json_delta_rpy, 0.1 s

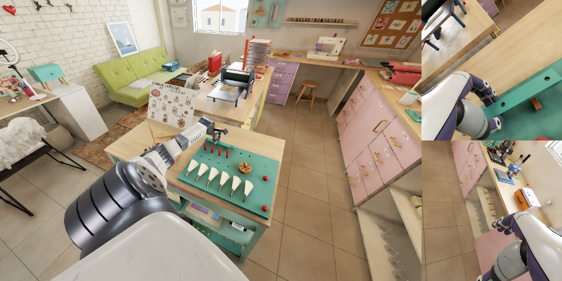R 515 -137 423, 0 0 -100, 96 -29 0, 96, tips 15 -12 123, 21 106 124, 4 106 125, -13 107 122, -28 104 102. L 590 603 57, 2 -2 -100, -89 -46 -1, 19, tips 15 -30 124, 24 -64 125, 6 -64 125, -10 -43 56, -22 -41 51. Head 51 42. Camera 104 65 718, 47 58 -67, 77 -63 0

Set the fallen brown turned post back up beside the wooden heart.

{"left": {"position": {"x": 0.4, "y": -0.1, "z": -0.3}, "grip": 0.05}}
